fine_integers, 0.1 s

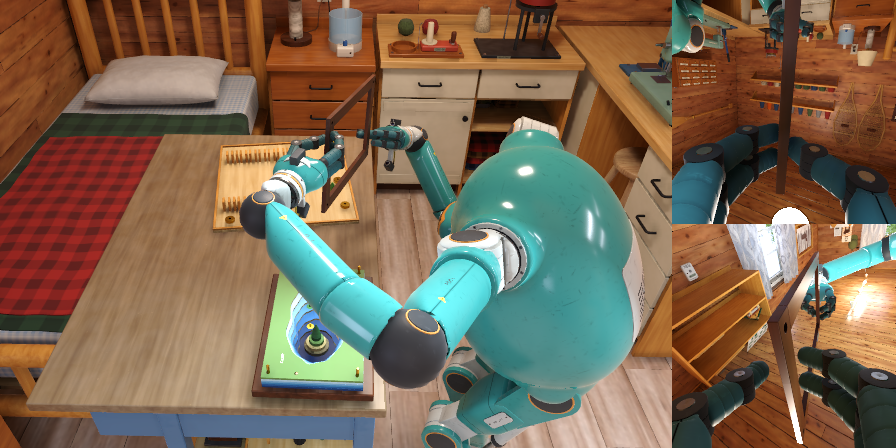R 402 -96 1112, 20 88 44, -98 15 13, 23, tips 0 -21 146, 12 19 146, -12 20 146. L 371 186 1253, 4 -100 0, 100 4 0, 2, tips 0 10 145, 12 -9 146, -12 -10 147. Base. Camera -21 974 1765, 34 -71 -62, -90 -43 0
40217,-9571,111199,-6916,10052,13257,2326,0,-2095,14564,1151,1925,14634,-1151,1959,14613,37085,18601,125303,11773,12322,-11796,173,0,951,14472,1152,-913,14589,-1152,-951,14696,0,0,0

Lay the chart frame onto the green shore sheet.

40371,-8726,111600,-6879,10064,13231,2305,0,-2091,14570,1152,1896,14627,-1151,1967,14608,37112,18583,125313,11745,12293,-11812,0,0,-1381,13120,1152,952,13721,-1152,1069,13676,7,-14,0
